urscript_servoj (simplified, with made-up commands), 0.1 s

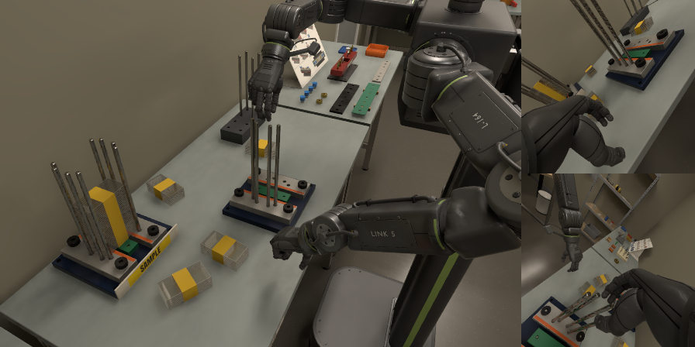R joints 94 0 -87 91 92 -56 4, 389 209 308, 0 0 -100, 3 100 0, 26, tips 12 20 104, 20 58 105, 5 59 105, -8 34 55, -18 33 50. L joints 85 119 -133 129 49 -16 11, 248 400 73, 0 0 -100, -96 27 -1, 43, tips 13 -11 104, 20 -67 105, 5 -67 105, -8 -34 55, -18 -33 50. Torso joints 846. Base. Camera 103 882 691, 33 -72 -61, -91 -42 1
right: servoj([1.6388, 0.0035, -1.5177, 1.5962, 1.6019, -0.9778, 0.0678])
right: rq_move(172)
right: set_thumb([0.012, 0.020, 0.104])
right: set_index([0.020, 0.058, 0.105])
right: set_middle([0.005, 0.059, 0.105])
right: set_ring([-0.008, 0.034, 0.055])
right: set_little([-0.018, 0.033, 0.050])
left: servoj([1.4815, 2.0829, -2.3233, 2.2488, 0.8540, -0.2776, 0.1965])
left: rq_move(120)
left: set_thumb([0.013, -0.011, 0.104])
left: set_index([0.020, -0.067, 0.105])
left: set_middle([0.005, -0.067, 0.105])
left: set_ring([-0.008, -0.034, 0.055])
left: set_little([-0.018, -0.033, 0.050])
set_torso([0.846])
set_base([0.000, 0.000, 0.0000])

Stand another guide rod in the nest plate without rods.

right: servoj([1.6630, 0.1514, -1.5414, 1.6925, 1.5717, -0.9646, 0.1642])
right: set_thumb([0.013, 0.020, 0.104])
right: set_index([0.020, 0.059, 0.105])
right: set_ring([-0.008, 0.034, 0.056])
right: set_little([-0.018, 0.033, 0.049])
left: servoj([1.4892, 2.0817, -2.3326, 2.2454, 0.8483, -0.2774, 0.1990])
left: rq_move(121)
left: set_little([-0.018, -0.033, 0.049])
set_torso([0.848])
set_base([0.000, 0.000, -0.0002])
